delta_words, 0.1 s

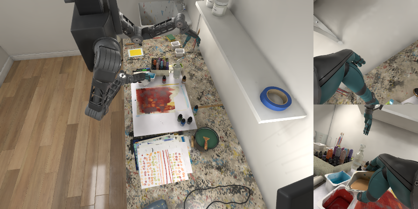R -97 1014 934, 40 84 36, 87 -47 15, 50, tips 14 11 124, 21 76 125, 4 76 125, -13 75 121. L 269 825 1120, 1 100 -1, -99 1 -11, 96, tips 15 12 123, 21 -106 124, 4 -106 125, -13 -107 122. Base. Camera 1125, 0 83 56, 100 0 0

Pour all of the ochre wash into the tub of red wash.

R left 3 away 3 tipnear 7 tipright 7 close 15t500521497i499489498m500493498r500496499 L right 0 B500500500
